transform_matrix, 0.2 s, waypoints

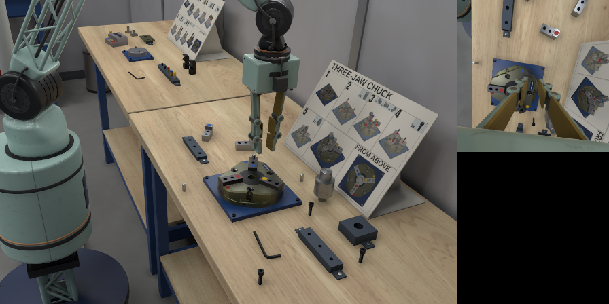R 591 -380 116, -1 0 -100, 100 4 -1, 30. Base. Camera 53 -1352 717, 35 79 -50, 92 -39 3
matrix: -0.037 0.999 -0.006 0.591 0.999 0.037 0.002 -0.380 0.002 -0.006 -1.000 0.116; gripper: 0.030
base: 0.000 0.000 0.000

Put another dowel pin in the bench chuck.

matrix: -0.209 0.978 -0.005 0.602 0.978 0.209 0.001 -0.385 0.002 -0.005 -1.000 0.114
